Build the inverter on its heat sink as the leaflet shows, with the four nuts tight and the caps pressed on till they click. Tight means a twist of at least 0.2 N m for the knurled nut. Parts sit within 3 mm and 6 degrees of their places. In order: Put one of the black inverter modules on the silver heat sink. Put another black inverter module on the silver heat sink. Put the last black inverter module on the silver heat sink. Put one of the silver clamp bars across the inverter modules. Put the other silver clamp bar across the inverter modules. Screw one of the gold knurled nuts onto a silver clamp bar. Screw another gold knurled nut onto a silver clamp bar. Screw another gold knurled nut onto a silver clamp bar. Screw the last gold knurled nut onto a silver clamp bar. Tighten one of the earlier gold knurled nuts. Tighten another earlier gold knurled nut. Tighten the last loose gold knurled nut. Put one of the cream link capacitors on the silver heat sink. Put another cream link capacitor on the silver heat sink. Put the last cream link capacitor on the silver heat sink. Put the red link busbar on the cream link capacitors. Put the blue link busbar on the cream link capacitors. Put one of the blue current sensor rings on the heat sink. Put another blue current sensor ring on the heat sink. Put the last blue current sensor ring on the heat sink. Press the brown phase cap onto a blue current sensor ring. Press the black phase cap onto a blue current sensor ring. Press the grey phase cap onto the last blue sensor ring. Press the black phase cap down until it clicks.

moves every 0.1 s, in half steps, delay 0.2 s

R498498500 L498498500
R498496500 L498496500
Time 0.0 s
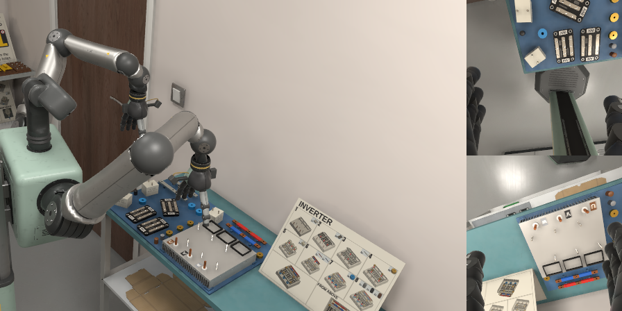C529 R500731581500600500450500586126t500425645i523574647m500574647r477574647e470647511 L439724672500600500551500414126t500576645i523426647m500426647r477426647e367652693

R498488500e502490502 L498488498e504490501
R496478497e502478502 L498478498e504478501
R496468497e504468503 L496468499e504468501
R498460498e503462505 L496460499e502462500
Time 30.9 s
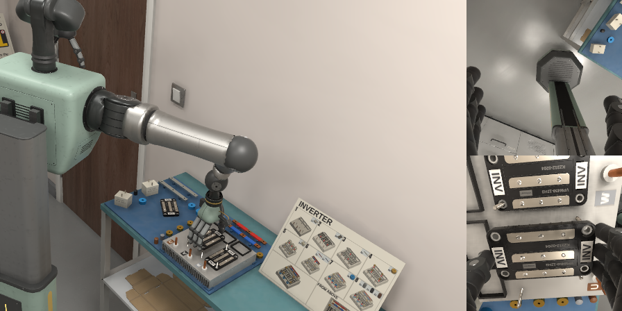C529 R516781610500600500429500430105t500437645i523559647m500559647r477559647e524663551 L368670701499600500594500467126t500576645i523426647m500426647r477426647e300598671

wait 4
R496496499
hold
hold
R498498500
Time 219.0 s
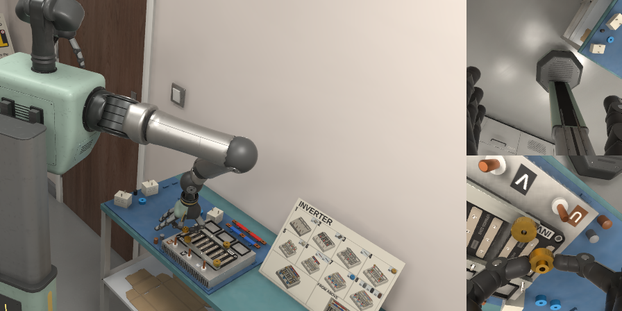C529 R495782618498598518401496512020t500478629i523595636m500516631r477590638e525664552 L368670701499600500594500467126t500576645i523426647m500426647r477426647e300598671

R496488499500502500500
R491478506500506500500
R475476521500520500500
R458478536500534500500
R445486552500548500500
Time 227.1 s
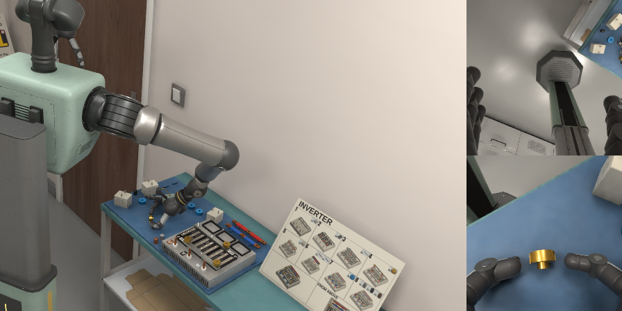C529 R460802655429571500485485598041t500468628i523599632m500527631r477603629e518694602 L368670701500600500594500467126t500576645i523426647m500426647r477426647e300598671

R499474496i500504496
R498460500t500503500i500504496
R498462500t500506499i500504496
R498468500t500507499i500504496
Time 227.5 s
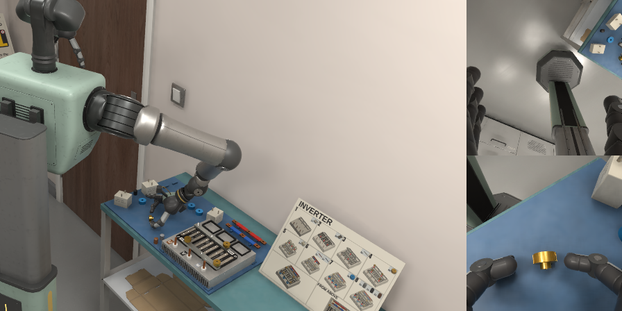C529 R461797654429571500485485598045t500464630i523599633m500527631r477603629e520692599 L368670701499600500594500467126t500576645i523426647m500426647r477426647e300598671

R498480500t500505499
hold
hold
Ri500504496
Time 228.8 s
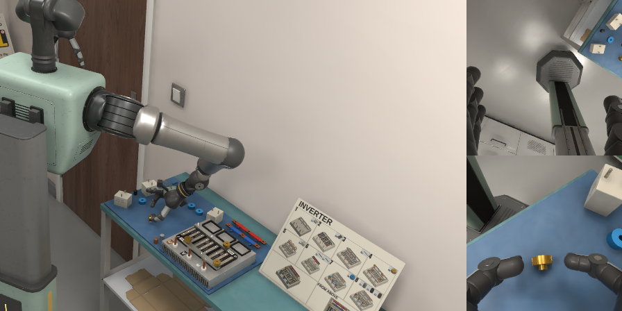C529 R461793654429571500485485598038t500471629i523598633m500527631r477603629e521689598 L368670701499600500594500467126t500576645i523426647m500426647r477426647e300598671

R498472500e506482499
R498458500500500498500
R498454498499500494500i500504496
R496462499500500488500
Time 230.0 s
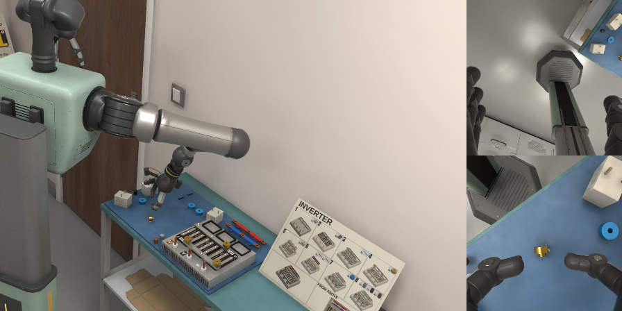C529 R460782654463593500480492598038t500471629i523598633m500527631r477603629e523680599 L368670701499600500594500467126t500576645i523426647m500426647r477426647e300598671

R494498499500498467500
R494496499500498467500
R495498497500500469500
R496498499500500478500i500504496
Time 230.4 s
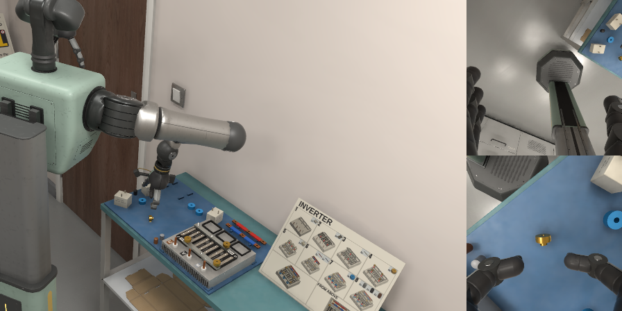C529 R460782654488599500479497598038t500471629i523598633m500527631r477603629e520680610 L368670701499600500594500467126t500576645i523426647m500426647r477426647e300598671

R498498500499500485500
Ri500506494
R498500498500500498500
hold
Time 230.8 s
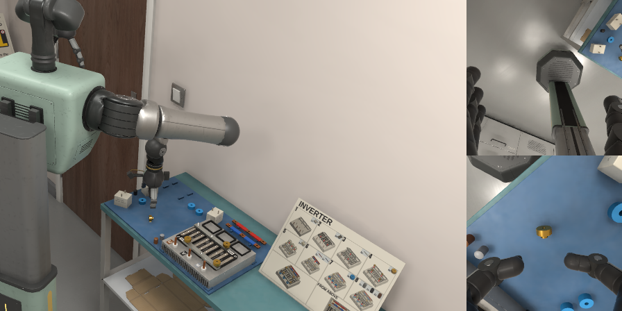C529 R460782655500600500479500598038t500471629i523598633m500527631r477603629e516681617 L368670701500600500594500467126t500576645i523426647m500426647r477426647e300598671

Ri500504496
Rt500499501m500501501
Rt500492509m500509508
Rt500475516m500525515
Rt500464515i500503498m500538514
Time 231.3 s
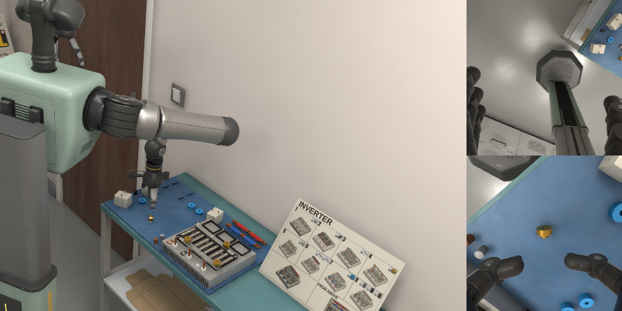C529 R460782655500600500479500598040t500470630i523599633m500528632r477603629e516681617 L368670701500600500594500467126t500576645i523426647m500426647r477426647e300598671

Rt500467508m500532507
Rt500479502i500504496m500519501
Rt500486498m500510499
Ri500502498
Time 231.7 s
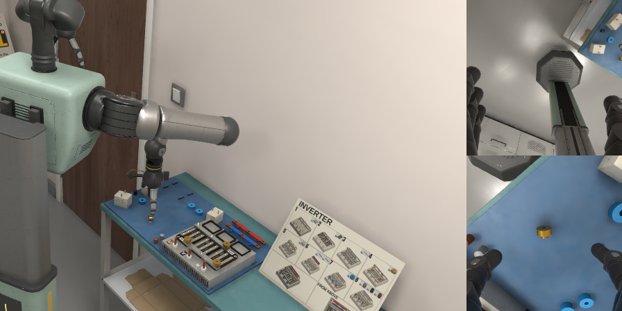C529 R460782655500600500479500598115t500435647i523600631m500567647r477603629e516681617 L368670701500600500594500467126t500576645i523426647m500426647r477426647e300598671

hold
R500500498500500498500t500505499m500497500
R498502498503500495500t500509500m500493500
R496508497506498489500t500512500m500490500
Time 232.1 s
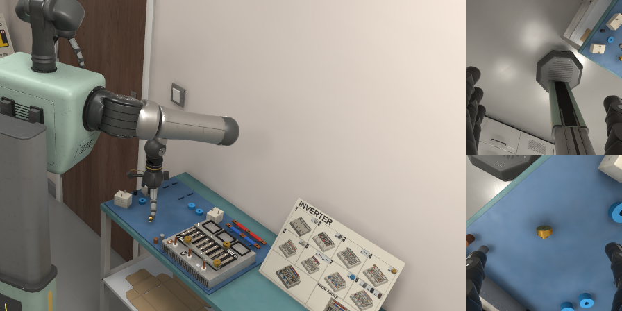C529 R460782655500600500479500598126t500426645i523603629m500574646r477603629e516681618 L368670701500600500594500467126t500576645i523426647m500426647r477426647e300598671

R496514497510498482500t500510500m500490500e479508532
R495520497515500477500t500508500m500490500e467504551
R495522497516500473500t500506500m500489500e457506563
R496520497515498475500t500505500m500489500e448506563
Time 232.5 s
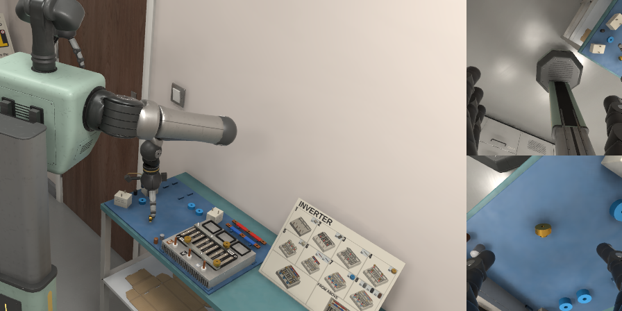C529 R460784654511599506478497597105t500439645i523603629m500562647r477603629e512683624 L368670701499600500594500467126t500576645i523426647m500426647r477426647e300598671

R496514497512498480500t500505500m500489500e457502552
R498508498509500487500t500506500m500489500e468500536
R500502498503500495500t500507499m500488500
R500500498t500508499m500488500
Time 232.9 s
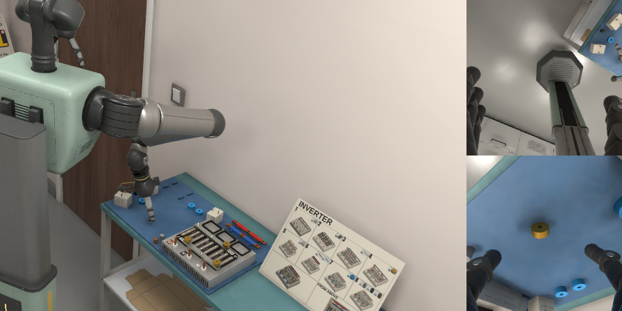C529 R460789655526595516476490597086t500444646i523603629m500549647r477603629e503683635 L368670701500600500594500467126t500576645i523426647m500426647r477426647e300598671

Rt500509500m500488500
Rt500509500m500489500
Rt500509500m500489500
Rt500509500m500495500
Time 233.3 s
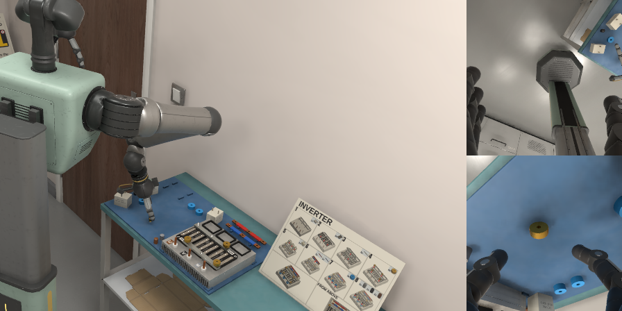C529 R460789655528595517476490597064t500453645i523603629m500534647r477603629e502683636 L368670701500600500594500467126t500576645i523426647m500426647r477426647e300598671

Rt500509500m500495500
Rt500510500
Rt500511500
Rt500504499i500499501m500493498r500499501
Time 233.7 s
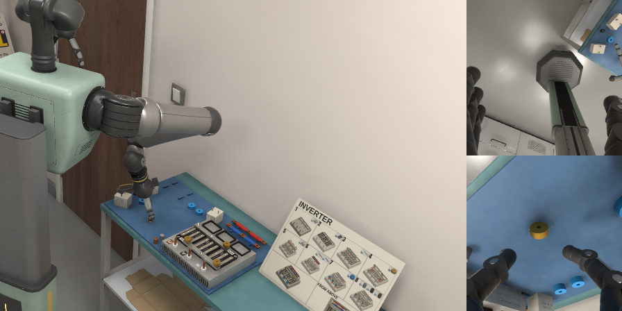C529 R460789655528595516476490597046t500463645i523603629m500526647r477603629e502683636 L368670701500600500594500467126t500576645i523426647m500426647r477426647e300598671

Rt500501500i500500501m500500499r500499500
Rt500502500m500501500r500500499
Rt500504500m500498500r500500499
Rt500512497i500497503m500484495r500498502
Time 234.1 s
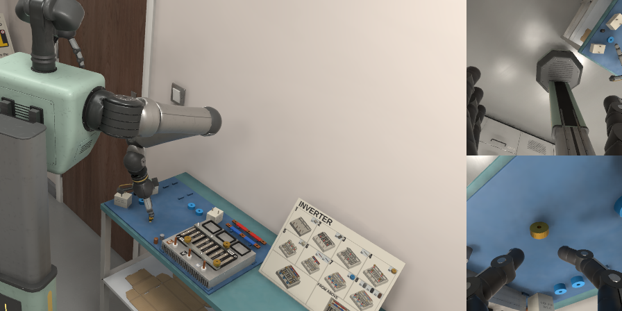C529 R460789655528595516476490597037t500469645i523603629m500523646r477601630e502683636 L368670701500600500594500467126t500576645i523426647m500426647r477426647e300598671

Rt500502500i500501499m500502501r500501500
Rt500501500m500506501
R498502498t500498501
R498510498m500504501
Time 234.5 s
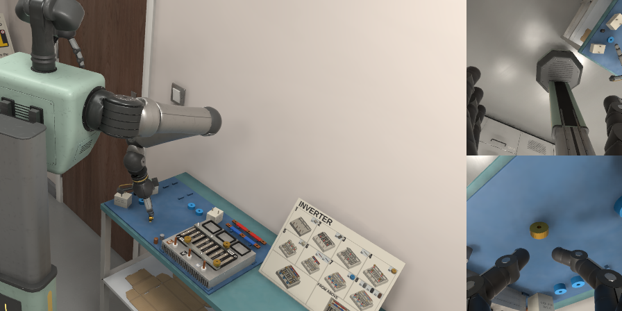C529 R460789655528595516476490597026t500475644i523601630m500518645r477602629e502683636 L368670701500600500594500467126t500576645i523426647m500426647r477426647e300598671

R498518498
R498522498500502500500
R498526498
R499526496
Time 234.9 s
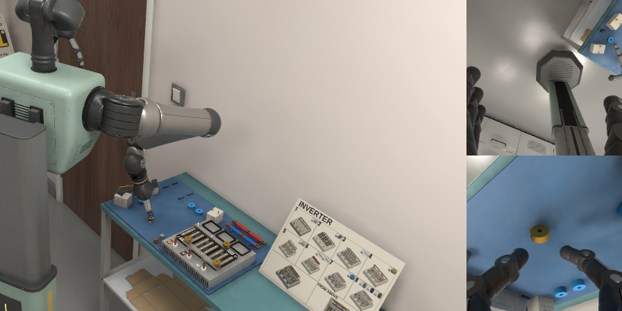C529 R460792655528595516476490597034t500474645i523603629m500525647r477603629e501686635 L368670701500600500594500467126t500576645i523426647m500426647r477426647e300598671

R500522498
R498518498
R498514498
hold
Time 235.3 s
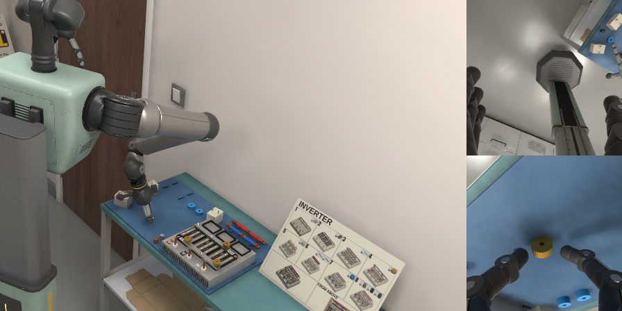C529 R460797654528595516477491597034t500474645i523603629m500525647r477603629e500689635 L368670701500600500594500467126t500576645i523426647m500426647r477426647e300598671

R500500498
Rt500502500m500497500
Rt500504500m500495500
Rt500504500m500495500
Rt500504500m500495500
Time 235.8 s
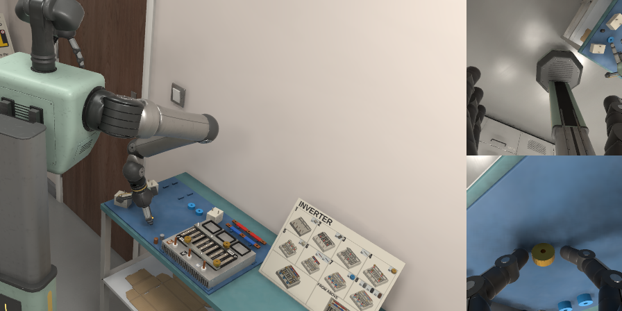C529 R459799654528595516477491597032t500474645i523603629m500524647r477603629e500690634 L368670701500600500594500467126t500576645i523426647m500426647r477426647e300598671

Rt500504500m500495500
Rt500504500
Rt500502500m500499499
Rt500502499i500499501m500494498r500499501
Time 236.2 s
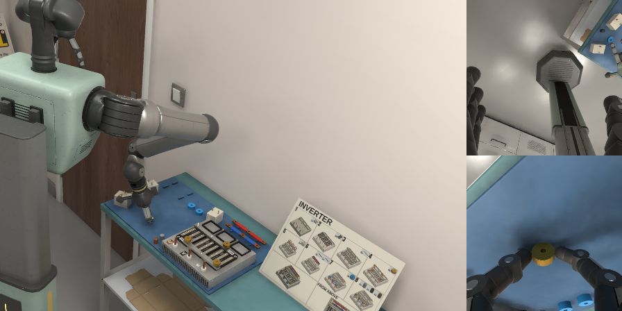C529 R460799654528595516477490597022t500479645i523603629m500518647r477603629e500690634 L368670701500600500594500467126t500576645i523426647m500426647r477426647e300598671

Rt500505498i500496504m500489496r500496503
Rt500508497i500494505m500487495r500493506
Ri500493506r500494505
Rt500506498i500492506m500491497r500494505
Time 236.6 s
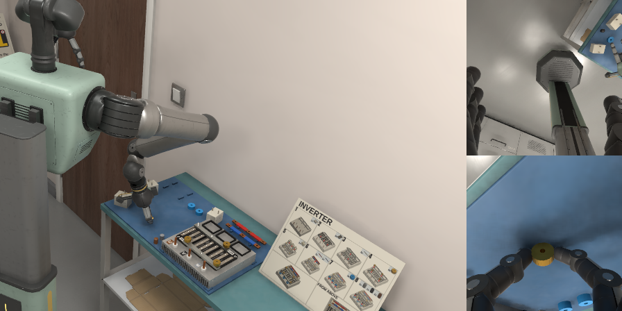C529 R460799654528595516477490597019t500479644i523599632m500516646r477599632e500690634 L368670701500600500594500467126t500576645i523426647m500426647r477426647e300598671

Rt500504499m500496499r500494505
Rt500503499i500498501r500496503
Ri500499500r500499500
Ri500499501r500501499
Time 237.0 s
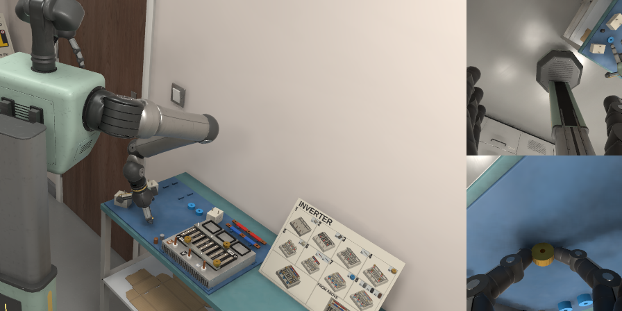C529 R460799654528595516477490597020t500479644i523591638m500517646r477592638e500690634 L368670701500600500594500467126t500576645i523426647m500426647r477426647e300598671

R498496498i500497502r500500499
R498492498i500498501r500497502
R500484500i500501499r500496502
R500474498i500500499r500497502
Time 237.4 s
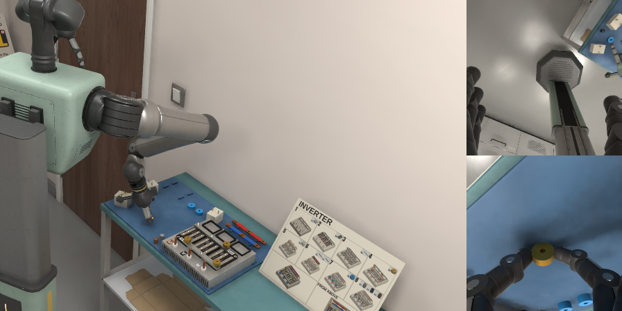C529 R459798654528595516477490597020t500479644i523589640m500517646r477591638e501689634 L368670701500600500594500467126t500576645i523426647m500426647r477426647e300598671

R500468498
R500472498
R498480498e498486508
R498490498
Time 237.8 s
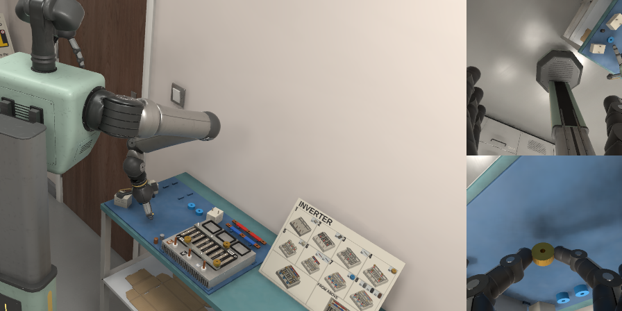C529 R460793654528595516477490597020t500479644i523589639m500517646r477588640e502686635 L368670701500600500594500467126t500576645i523426647m500426647r477426647e300598671

hold
R500498498
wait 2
R505500495499500504500
R507500493498502510500
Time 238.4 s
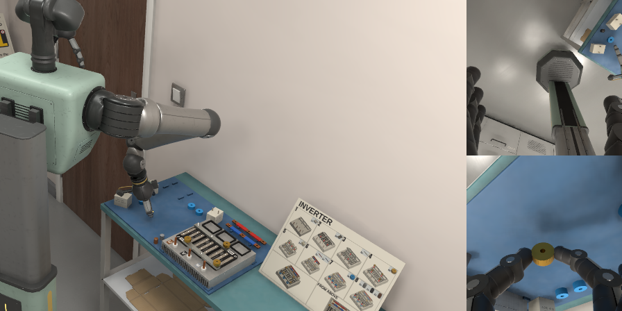C529 R459791654528595516477490597020t500479644i523589639m500517646r477588640e501685636 L368670701500600500594500467126t500576645i523426647m500426647r477426647e300598671

R509498494498500520500
R509498496496498530500
R507498497497498536500t500504499i500499501m500494498
R504496499496498538500t500505499i500498502m500493498r500498501
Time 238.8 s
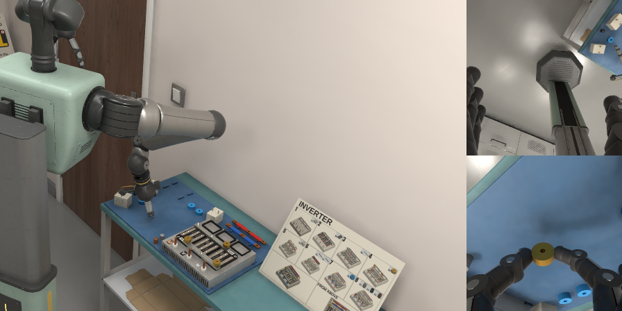C529 R461792654518597514478490597020t500479644i523589639m500517646r477588640e511682625 L368670701500600500594500467126t500576645i523426647m500426647r477426647e300598671

R502496498496498538500t500506498i500496502m500491497r500496502
R502498500496498538500t500507498i500494504m500490497r500494503
R502500500494498538500i500493504m500489496r500493503
R504498501497498536500t500508498i500494503m500488496r500494503e513492464
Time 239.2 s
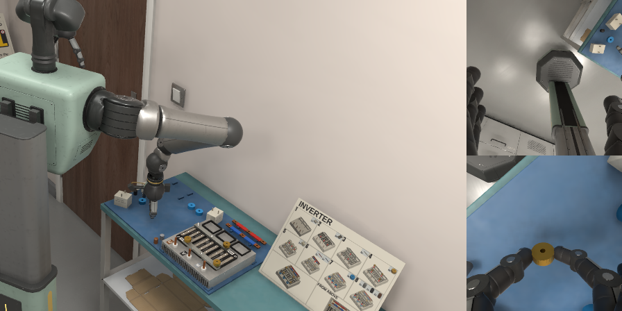C529 R461791653490599511480487597019t500479644i523586641m500517646r477586641e521679608 L368670701500600500594500467126t500576645i523426647m500426647r477426647e300598671

R504498501497498536500
R504500499496498538500t500507498i500497501m500489497r500497502
R503502496494500538500t500506498m500491497
R502500498497500536500t500505498m500492497r500499500
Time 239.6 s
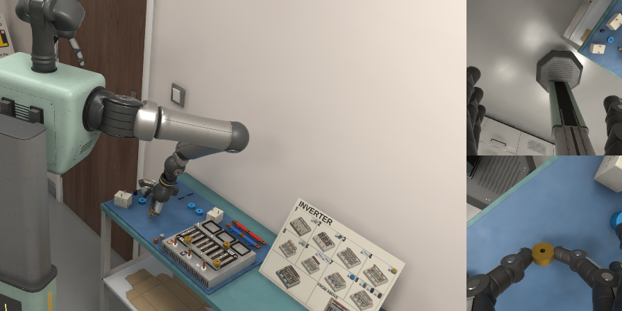C529 R462791654463593507482485597019t500480645i523579644m500516646r477579644e523678600 L368670701500600500594500467126t500576645i523426647m500426647r477426647e300598671

R502500500497498536500t500503499i500503499m500495498r500503499
R502500500494498538500i500506497r500506497
R500502498495498536500i500507497r500507497
R500502500497498536500i500506497r500506497
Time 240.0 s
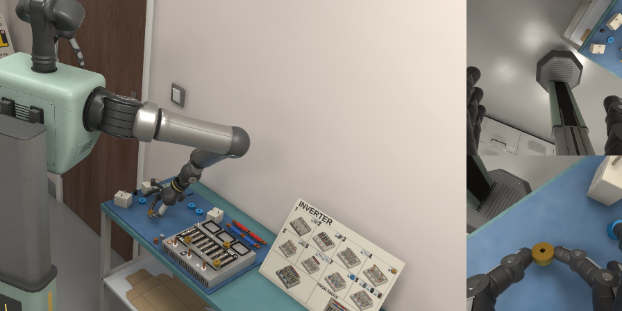C529 R462792654438579503485484598020t500479645i523580644m500517647r477580644e523682599 L368670701500600500594500467126t500576645i523426647m500426647r477426647e300598671

R500502498497498536500
R500502498495498536500
R500502498495498536500
R498506500497498534500i500502499r500502499
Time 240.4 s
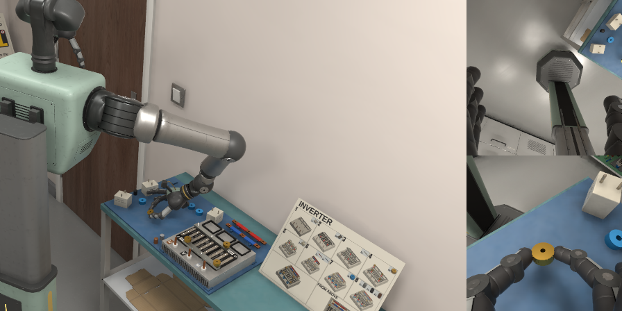C529 R462792654419559500487484598020t500479645i523586641m500517647r477586641e520688603 L368670701499600500594500467126t500576645i523426647m500426647r477426647e300598671

R498514498497500524500
R498522498499500514500
R496524497
R496522497500500502500
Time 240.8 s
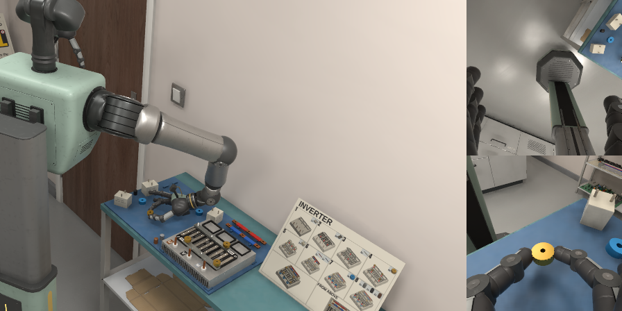C529 R462794654409540497490484598020t500479645i523588640m500517647r477588640e514697609 L368670701499600500594500467126t500576645i523426647m500426647r477426647e300598671

R498518498r500501499
R498512498
R498508500
R498506498r500499500
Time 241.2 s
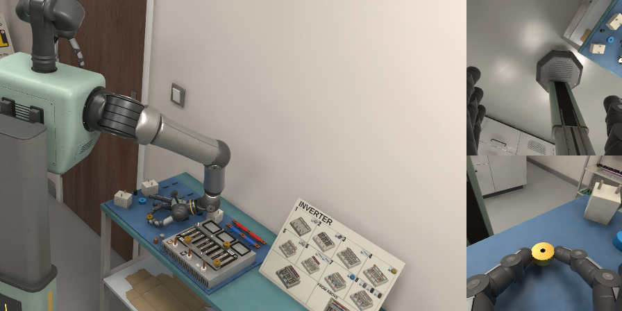C529 R462799654408538497490484598020t500479645i523589640m500517647r477589640e511701611 L368670701499600500594500467126t500576645i523426647m500426647r477426647e300598671

R498502498
hold
Rt500504499i500499500m500493498r500499501
Rt500505498i500498501m500492497r500498502
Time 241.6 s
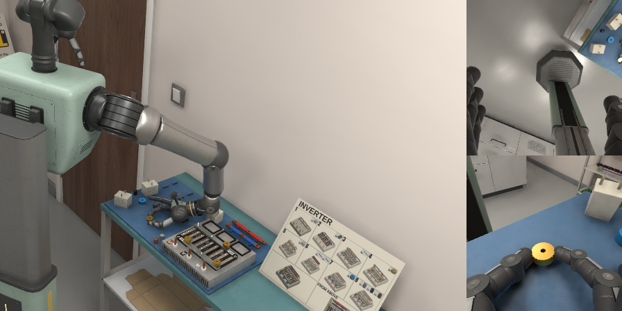C529 R462800654408538497490484598020t500479645i523588640m500517647r477588640e510701612 L368670701500600500594500467126t500576645i523426647m500426647r477426647e300598671

Rt500506498i500496502m500490497r500495503
Rt500507498i500494503m500489496r500494503
R498500498t500508497i500494503m500488495
R498502498t500507498i500494503m500489496r500495503
Rt500508498m500488496r500494503
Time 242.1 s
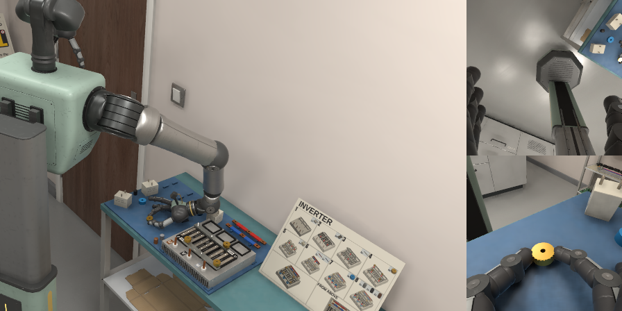C529 R462800654408538497490484598019t500480644i523583642m500517646r477584642e510701612 L368670701499600500594500467126t500576645i523426647m500426647r477426647e300598671

hold
Ri500498501r500495502
Rt500506498m500491497r500497502
Rt500502499i500501500m500497499r500499500
Rt500499500m500501500r500501500
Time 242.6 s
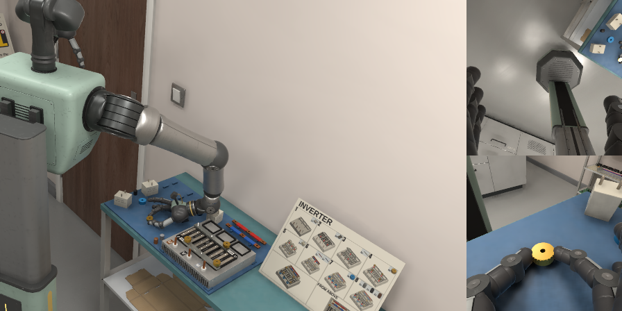C529 R462800654408538497490483598019t500480645i523579645m500516646r477583643e510701612 L368670701500600500594500467126t500576645i523426647m500426647r477426647e300598671

hold
Rt500498500
Rm500500499r500499500
Rt500497500m500501499r500500499
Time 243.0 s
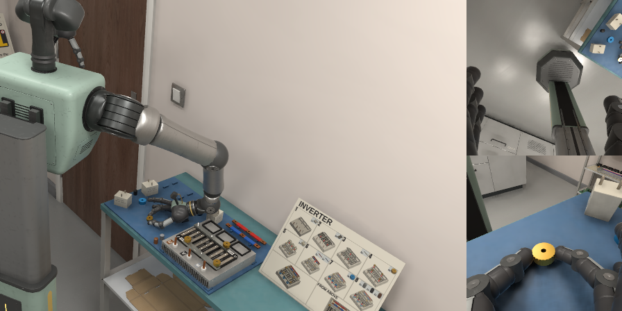C529 R462800654408538497490484598021t500480644i523580645m500519647r477584643e510701612 L368670701500600500594500467126t500576645i523426647m500426647r477426647e300598671

Rt500496501r500499500
hold
Rt500496501
Rt500495501
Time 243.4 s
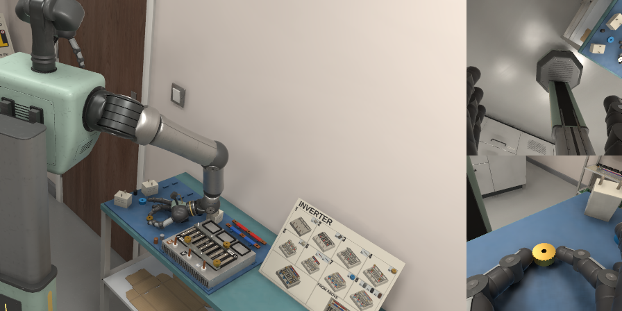C529 R462800654408538497490484598023t500479644i523580645m500520646r477583642e510701612 L368670701500600500594500467126t500576645i523426647m500426647r477426647e300598671

hold
Rt500493501m500501500
Rt500488501i500509495m500507501r500508496
Rt500486501i500516490r500511494
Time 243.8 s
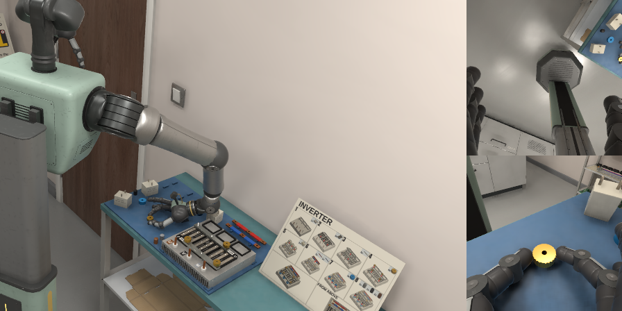C529 R462800654408538497490483598024t500478644i523580645m500520646r477583642e510701612 L368670701500600500594500467126t500576645i523426647m500426647r477426647e300598671

Rt500485501i500517489r500516489
Rt500486501i500512491m500503500
Ri500508493r500508493
Rt500489502i500505496
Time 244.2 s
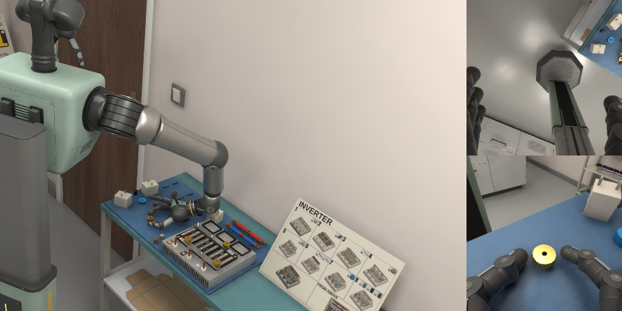C529 R462800655408538497491484598037t500471644i523596635m500526647r477596635e510701612 L368670701500600500594500467126t500576645i523426647m500426647r477426647e300598671

Ri500504497
R499502494
R499496494r500501499
R499484494t500493501
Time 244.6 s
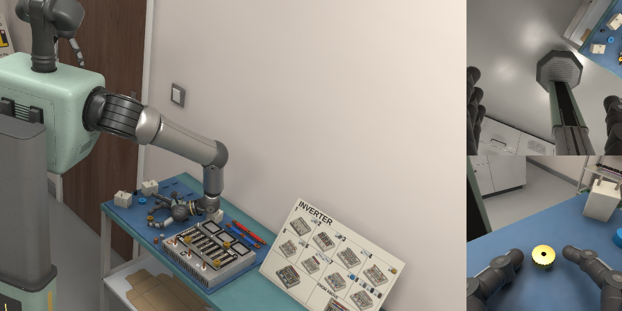C529 R462799655408538497491484598042t500468645i523603629m500527647r477602630e510701612 L368670701500600500594500467126t500576645i523426647m500426647r477426647e300598671

R499468496
R498458500t500506500
R498462500t500509499
R496470497t500509499
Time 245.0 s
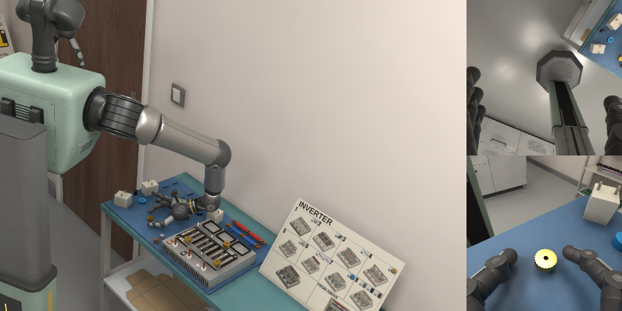C529 R462795654408539497490484598048t500461646i523603629m500527647r477602629e514697609 L368670701499600500594500467126t500576645i523426647m500426647r477426647e300598671

R498482500
hold
hold
hold
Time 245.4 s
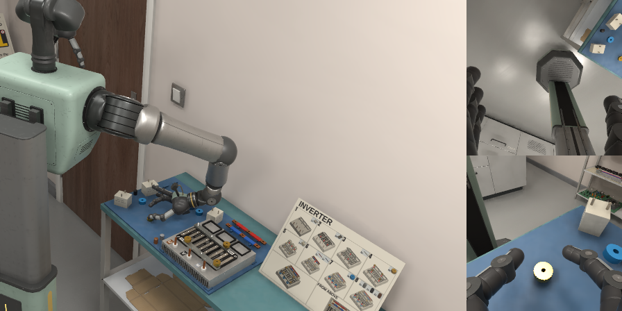C529 R462790654408539497490484598040t500470645i523603629m500527647r477602629e516694607 L368670701499600500594500467126t500576645i523426647m500426647r477426647e300598671

R498486498
R498474498
R498464500501500494500e518468489
R498462500500500488500e521458486
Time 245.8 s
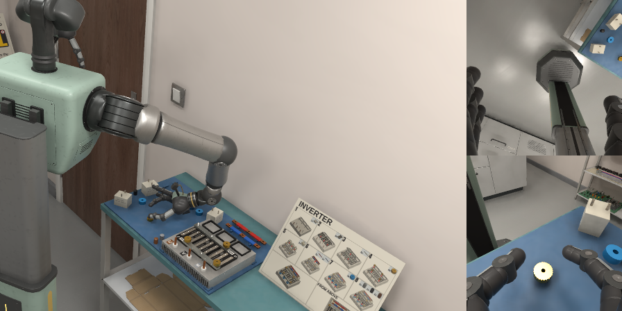C529 R462788654408539497490484598039t500470645i523603629m500527647r477602629e517692606 L368670701499600500594500467126t500576645i523426647m500426647r477426647e300598671

R498472498500500480500
R496486497502500472500
R496492499500500467500
R496494501501500465500
